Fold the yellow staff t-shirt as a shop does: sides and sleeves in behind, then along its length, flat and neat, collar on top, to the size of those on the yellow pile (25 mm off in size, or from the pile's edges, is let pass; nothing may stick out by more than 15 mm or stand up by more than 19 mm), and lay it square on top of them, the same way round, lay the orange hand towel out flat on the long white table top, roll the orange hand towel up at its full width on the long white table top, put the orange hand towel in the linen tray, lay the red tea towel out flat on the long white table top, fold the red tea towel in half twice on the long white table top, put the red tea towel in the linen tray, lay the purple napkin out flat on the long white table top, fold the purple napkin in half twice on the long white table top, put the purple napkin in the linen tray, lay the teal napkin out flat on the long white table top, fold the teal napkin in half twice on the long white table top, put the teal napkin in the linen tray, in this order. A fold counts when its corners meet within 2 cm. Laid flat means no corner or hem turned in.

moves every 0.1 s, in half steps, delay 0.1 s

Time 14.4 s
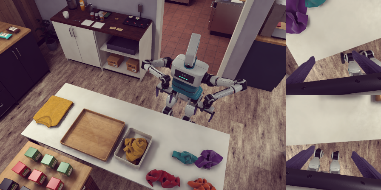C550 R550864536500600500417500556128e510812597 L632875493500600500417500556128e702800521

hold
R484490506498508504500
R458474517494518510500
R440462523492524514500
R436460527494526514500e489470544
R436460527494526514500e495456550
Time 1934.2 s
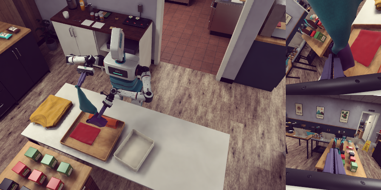C550 R380780500477517404403499523002e336800600 L406863484450552431460557572003e514836521

B498500521
R502500500 L502500500 B498500528
B498500534
B498500540
L502500500 B497500545
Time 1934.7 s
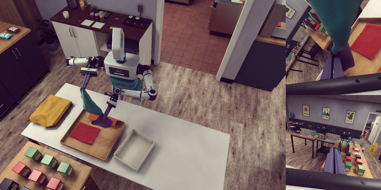C550 R394781494487517402401499513002e341800588 L421863481457552427453557568003e527836530

R502500500 B496500551
B496500556
L502500500 B496500561
L502500500500498500500 B496499565
B496499569
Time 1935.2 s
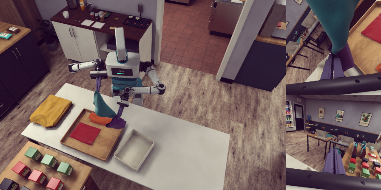C550 R425781486508517402400499492002e354800566 L455863479473552419440557556003e548836551

R500498502 B495500573
R502498500 B495500576
L502500500 B495500578
B495499580
B495499582
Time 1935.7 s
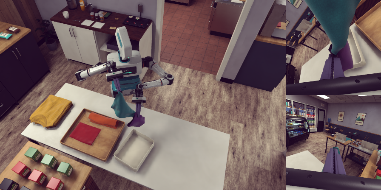C550 R468780487536517408407499464002e378799543 L499863489498552415426557536003e568836584

B495500583
B495500584
R502500502500498500500 B494500584
B494499583
B495499581
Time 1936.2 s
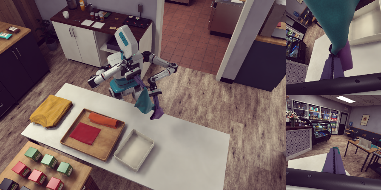C550 R514780502563517425424499436002e410800526 L542863513525552419418556511003e577836626

R498500500 B495500580
B495500578
B495500576
B495499572
B496500569
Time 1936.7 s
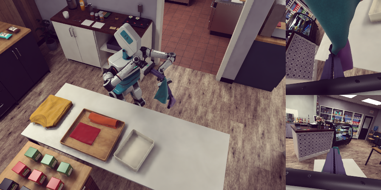C550 R550780528583517447446499416002e443800521 L574863547548552430419557486003e574836665

B496500565
B496500560
B496500555
R498500498 L498500498 B497500550
L500500498 B497499545
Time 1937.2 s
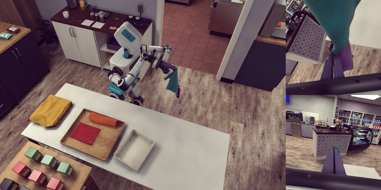C550 R572780556593517468467499406002e469800523 L590863580563552443424557468003e564836693

R500500498 B498499539
B498500533
B498500527
R500500500 L500500498 B498500521
R498500498 B499500514
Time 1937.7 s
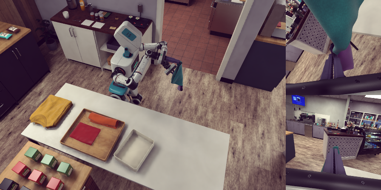C550 R581780573597517480480499402002e482800526 L596863599570552452429556458003e556836706

R498500496 B500500507
B502500502
R500500500500502500500 B505500500
B510500499
B516500500
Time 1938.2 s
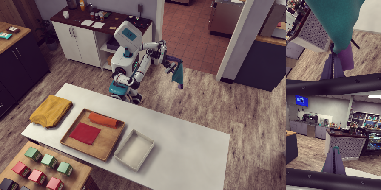C550 R583780574597517481481499402002e485799526 L598863601571552453430557457004e557836706

B522500500
B528500500
L500500498500502500500 B533500500
B538500500
B542500500
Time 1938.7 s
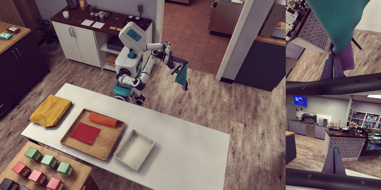C550 R597780570597517481481499402002e501799521 L612863596571552453430557457004e573836702

L502502500 B546500500
B551500500
B555500500
B558500500
B561500500
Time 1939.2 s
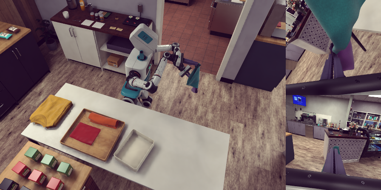C550 R623780561597517481481499402002e528799513 L638863588571552453430557457004e600836693

B564500500
B567500500
B569500500
B571500500
B572500500
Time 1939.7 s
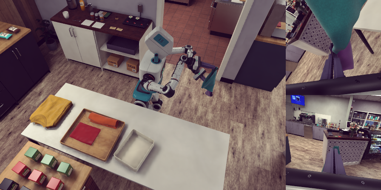C550 R658780550597517481481499402002e563799501 L673863576571552453429557457004e636836681

B572500500
B573500500
B573500500
B572500500
B571500499
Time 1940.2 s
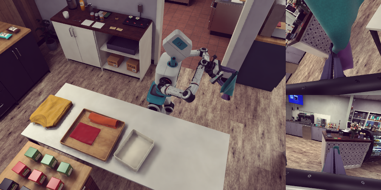C550 R697780537597517481481499402002e602799489 L711863564571552453429557457004e674836669

B570500499
B568500500
B566500500
B563500500
B560500500
